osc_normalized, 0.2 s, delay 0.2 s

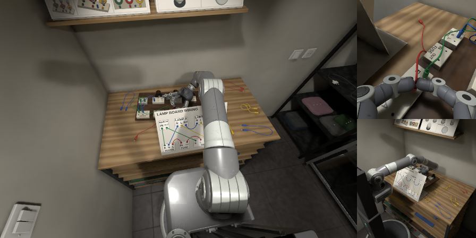R 662 65 75, -41 71 -58, 85 52 3, 0, tips 0 -15 157, 30 123 158, 0 9 160, -30 122 159. Base. Head -9 55. Camera 9 145 877, 57 -9 -82, -16 -99 0

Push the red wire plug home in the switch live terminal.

[-0.008, 0.003, -0.017, 0.000, 0.000, 0.000, 1.00, 0.000, 0.000, 0.000, 0.000, -0.038, 0.026, 0.000, 0.000, 0.000, 0.000, -0.030, 0.024, 0.000, 0.000, 0.000, 0.000, 0.000]
